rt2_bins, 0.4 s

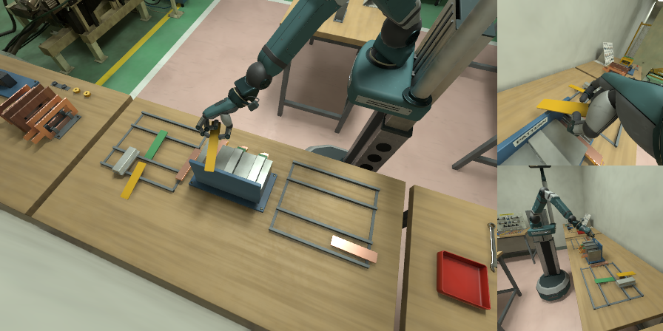R 499 548 222, -5 51 -86, 94 31 13, 15, tips 17 26 107, 17 66 108, 6 45 63. Base. Camera 217 923 842, 20 -46 -87, -92 -39 -1

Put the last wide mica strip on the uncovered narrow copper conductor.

0 142 93 105 160 141 94 255 128 128 128 128 128 128 128 128 128 128 128 128
